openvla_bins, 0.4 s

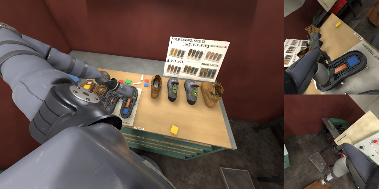R 561 251 162, 0 60 80, 94 -28 20, 96, tips 15 -12 123, 21 106 124, 4 106 125, -13 107 122, -28 104 102. L -86 33 675, 4 47 88, -99 -10 9, 7, tips 18 -31 106, 18 -63 108, 6 -43 74, -10 -40 66, -21 -39 59. Base. Head 45 53. Camera 643, 0 -60 -80

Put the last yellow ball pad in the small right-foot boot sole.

128 128 128 128 128 128 255 128 128 128 128 128 128 128 128 128 128 128 128 128 128 128 193 129 120 120 138 144 38 127 131 128 127 125 128 128 128 128 128 128 128 128 128 128 128 128 128 128 128
